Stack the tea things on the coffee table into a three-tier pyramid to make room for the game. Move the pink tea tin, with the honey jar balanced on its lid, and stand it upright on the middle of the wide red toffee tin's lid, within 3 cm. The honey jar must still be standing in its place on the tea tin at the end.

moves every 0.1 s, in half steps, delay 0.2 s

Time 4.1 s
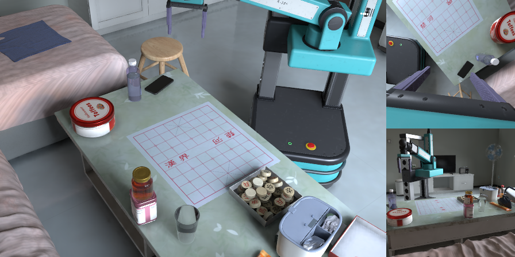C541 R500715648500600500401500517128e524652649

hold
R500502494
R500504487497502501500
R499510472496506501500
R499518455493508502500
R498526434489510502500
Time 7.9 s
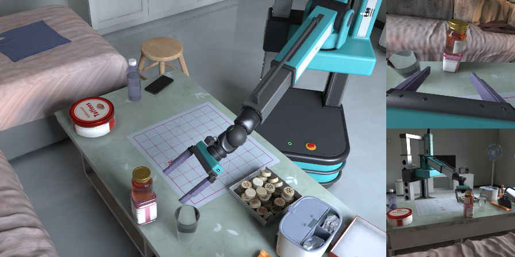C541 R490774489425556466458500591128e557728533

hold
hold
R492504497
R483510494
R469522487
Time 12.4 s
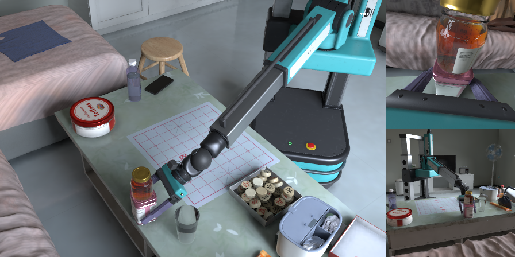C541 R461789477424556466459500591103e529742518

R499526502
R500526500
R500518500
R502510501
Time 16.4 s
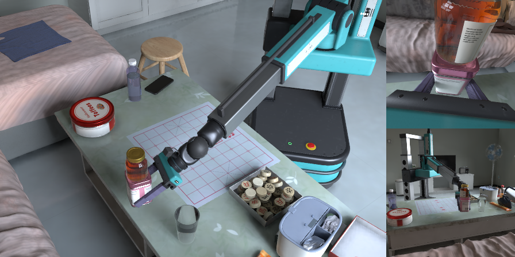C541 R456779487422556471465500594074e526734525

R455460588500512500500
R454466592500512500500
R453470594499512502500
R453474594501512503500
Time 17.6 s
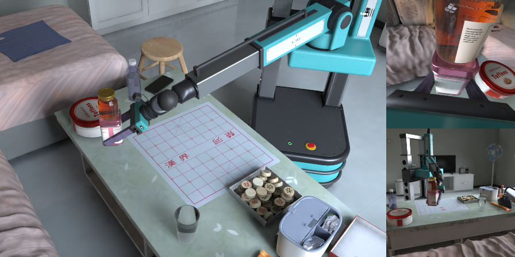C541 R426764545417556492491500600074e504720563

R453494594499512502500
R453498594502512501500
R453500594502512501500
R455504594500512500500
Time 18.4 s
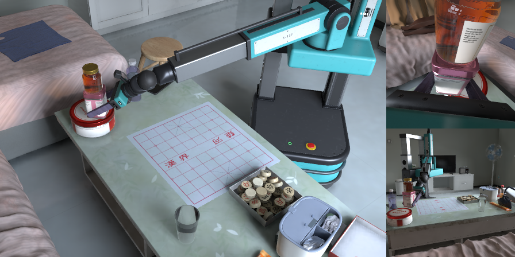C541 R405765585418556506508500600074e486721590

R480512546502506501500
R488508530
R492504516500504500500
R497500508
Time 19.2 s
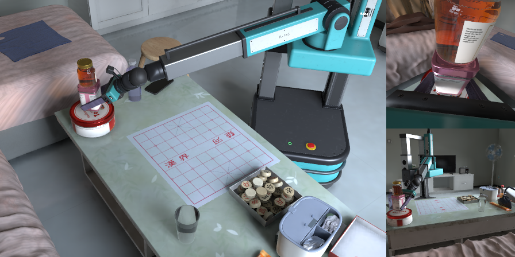C541 R397770601418556513515500599074e478725599

R502498501
R502504501
R502510501
R501514498
R501514498
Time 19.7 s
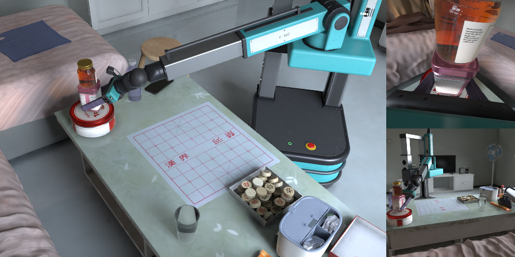C541 R397771601418556513515500599074e478726599

R503510499
R502504501
R502502501
hold
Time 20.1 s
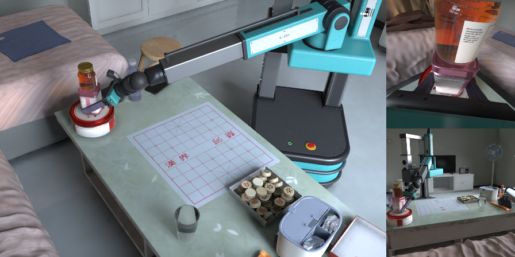C541 R397775601418556513515500599074e478729599

hold
R502496501500500500500
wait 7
R500498500500500500529
hold
hold
hold
hold
hold
hold
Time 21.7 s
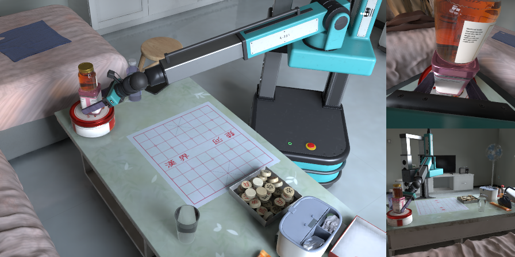C541 R397775601418556512515500599074e478730599

hold
hold
hold
R503500499500500500525
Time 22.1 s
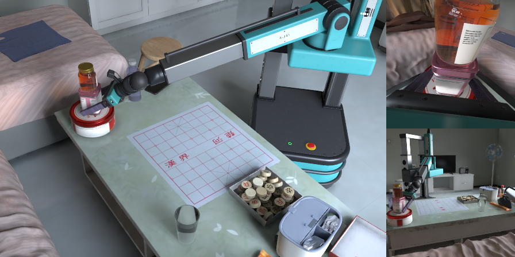C541 R397774601418556512515500599103e478730599

R509498499
R518492498
R531480496
R544468494
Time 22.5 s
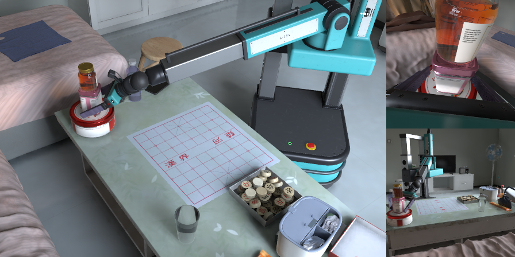C541 R398774601418556512515500599128e479730599

R558456490
R570446488
R573440489
R568440492
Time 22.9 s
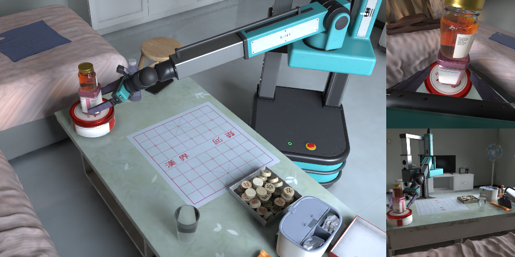C541 R409767599418556512515500599128e488724599

R558450492
R545458492
R529474495
R516484497
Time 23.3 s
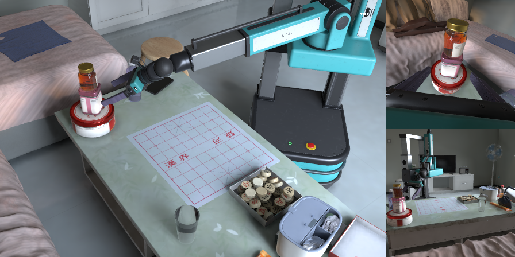C541 R423755597418556512515500599128e502713598

R507492498
hold
hold
hold
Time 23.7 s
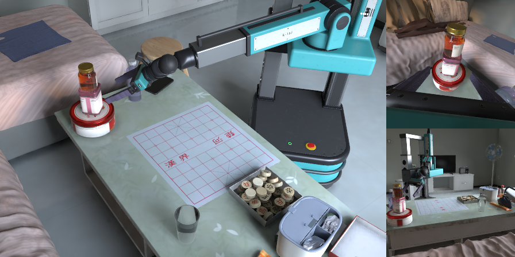C541 R426752597418556512515500599128e506709597

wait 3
R498502499
hold
R500500500
hold
hold
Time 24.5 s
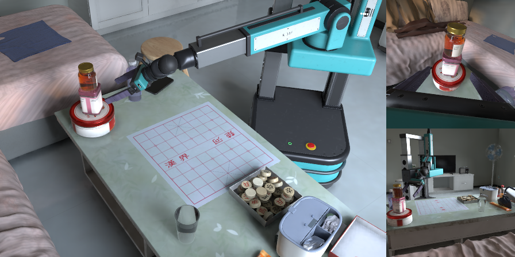C541 R426752596418556512515500599128e506710597

hold
hold
hold
hold
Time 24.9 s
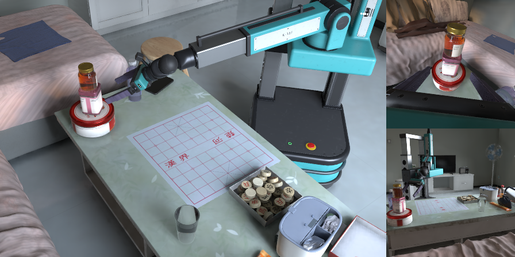C541 R426752597418556512515500599128e506710597

hold
hold
hold
hold
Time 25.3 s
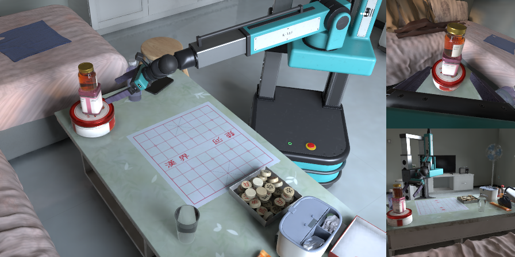C541 R426752597418556512515500599128e506710597

done
